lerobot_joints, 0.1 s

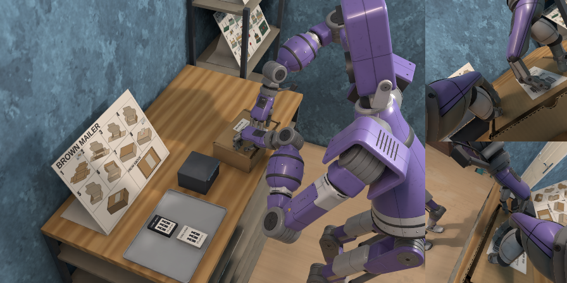R joints -48 128 56 113 -75 42 152, 434 -145 913, -5 -17 -98, 21 96 -18, 29, tips 15 25 124, 21 69 125, 4 69 126, -12 69 122. L joints 56 22 -64 126 -16 -87 59, 469 -17 914, 42 -5 -90, -89 13 -43, 10, tips 15 -34 124, 21 -59 125, 4 -59 125, -12 -60 122. Torso joints 431. Base. Camera 66 1130 2067, 30 -66 -68, -91 -41 0
{"right_j1.pos": -48.0, "right_j2.pos": 128.3, "right_j3.pos": 55.8, "right_j4.pos": 112.8, "right_j5.pos": -74.9, "right_j6.pos": 42.4, "right_j7.pos": 152.2, "right_grip.pos": 30, "right_thumb_x.pos": 14.6, "right_thumb_y.pos": 25.0, "right_thumb_z.pos": 124.1, "right_index_x.pos": 21.1, "right_index_y.pos": 68.8, "right_index_z.pos": 125.0, "right_middle_x.pos": 4.3, "right_middle_y.pos": 68.6, "right_middle_z.pos": 125.6, "right_ring_x.pos": -12.4, "right_ring_y.pos": 69.3, "right_ring_z.pos": 121.5, "left_j1.pos": 56.5, "left_j2.pos": 21.8, "left_j3.pos": -63.8, "left_j4.pos": 126.3, "left_j5.pos": -16.0, "left_j6.pos": -86.9, "left_j7.pos": 59.0, "left_grip.pos": 10, "left_thumb_x.pos": 15.0, "left_thumb_y.pos": -34.3, "left_thumb_z.pos": 123.8, "left_index_x.pos": 20.7, "left_index_y.pos": -59.2, "left_index_z.pos": 125.1, "left_middle_x.pos": 4.2, "left_middle_y.pos": -59.4, "left_middle_z.pos": 125.4, "left_ring_x.pos": -12.1, "left_ring_y.pos": -59.7, "left_ring_z.pos": 121.7, "t1.pos": 431.0, "forward.pos": 0.0, "left.pos": 0.0, "turn_left.pos": 0.0}

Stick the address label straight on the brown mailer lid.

{"right_j1.pos": -46.8, "right_j2.pos": 128.9, "right_j3.pos": 53.7, "right_j4.pos": 115.9, "right_j5.pos": -81.2, "right_j6.pos": 39.7, "right_j7.pos": 157.4, "right_grip.pos": 33, "right_thumb_x.pos": 14.6, "right_thumb_y.pos": 25.1, "right_thumb_z.pos": 124.1, "right_index_x.pos": 21.1, "right_index_y.pos": 68.7, "right_index_z.pos": 125.0, "right_middle_x.pos": 4.3, "right_middle_y.pos": 74.6, "right_middle_z.pos": 126.6, "right_ring_x.pos": -12.4, "right_ring_y.pos": 69.5, "right_ring_z.pos": 121.6, "left_j1.pos": 56.3, "left_j2.pos": 21.8, "left_j3.pos": -64.0, "left_j4.pos": 125.8, "left_j5.pos": -16.1, "left_j6.pos": -86.5, "left_j7.pos": 59.1, "left_grip.pos": 19, "left_thumb_x.pos": 15.0, "left_thumb_y.pos": -26.0, "left_thumb_z.pos": 125.5, "left_index_x.pos": 20.7, "left_index_y.pos": -58.6, "left_index_z.pos": 125.1, "left_middle_x.pos": 4.2, "left_middle_y.pos": -59.2, "left_middle_z.pos": 125.4, "left_ring_x.pos": -12.1, "left_ring_y.pos": -59.6, "left_ring_z.pos": 121.3, "t1.pos": 430.6, "forward.pos": 0.0, "left.pos": 0.0, "turn_left.pos": 0.0}
